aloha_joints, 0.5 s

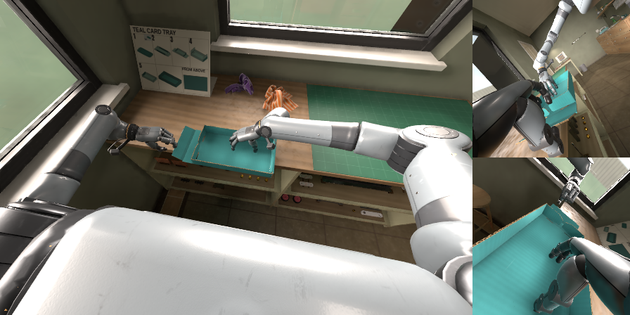R joints 66 39 -87 94 90 -34 -28, 512 45 818, 1 1 -100, 3 100 1, 83, tips 17 -4 123, 28 95 125, 6 96 124, -17 97 121. L joints -3 53 4 86 121 -84 -89, 436 352 856, 9 -50 -86, -18 84 -51, 29, tips 17 -15 108, 27 -77 109, 6 -44 75, -13 -41 67. Torso joints 684. Base. Head 10 60. Camera 114 11 1422, 49 9 -87, 17 -98 0
[-0.054, 0.933, 0.066, 1.508, 2.115, -1.472, -1.555, 0.30, 0.017, -0.015, 0.108, 0.027, -0.077, 0.109, 0.006, -0.044, 0.075, -0.013, -0.041, 0.067, 1.151, 0.678, -1.516, 1.644, 1.574, -0.596, -0.489, 0.87, 0.017, -0.004, 0.123, 0.028, 0.095, 0.125, 0.006, 0.096, 0.124, -0.017, 0.097, 0.121, 0.684, 0.000, 0.000, 0.000, 0.175, 1.048]

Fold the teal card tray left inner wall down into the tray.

[0.111, 0.863, -0.030, 1.277, 2.104, -1.710, -1.730, 0.30, 0.017, -0.015, 0.108, 0.027, -0.078, 0.109, 0.006, -0.044, 0.075, -0.013, -0.041, 0.067, 1.145, 0.667, -1.522, 1.625, 1.580, -0.602, -0.498, 0.85, 0.017, -0.002, 0.124, 0.028, 0.096, 0.125, 0.006, 0.096, 0.125, -0.017, 0.097, 0.121, 0.684, 0.000, 0.000, 0.000, 0.172, 1.046]
